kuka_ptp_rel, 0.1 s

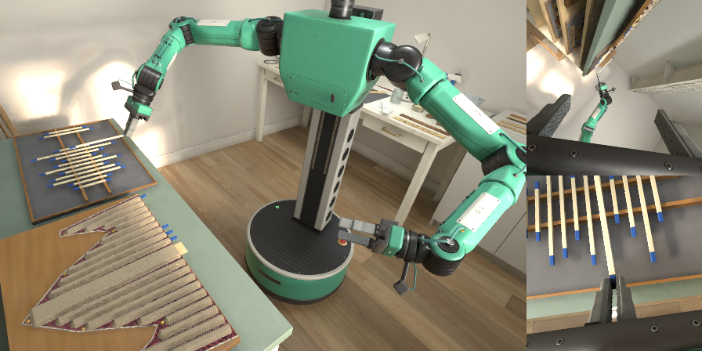R joints 65 78 -82 109 54 -58 57, 583 -488 83, 48 -13 -87, -25 -97 0, 7. L joints 24 65 -40 88 -21 60 -158, 566 336 127, 26 -96 -8, 57 8 82, 110. Torso joints 654. Base. Camera 1116 455 628, -69 -45 -57, -59 80 8

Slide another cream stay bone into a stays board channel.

R: PTP_REL {A1 -0.32, A2 -2.21, A3 0.32, A4 1.38, A5 -1.80, A6 -2.37, A7 3.00}
R: GRIP(0.0)
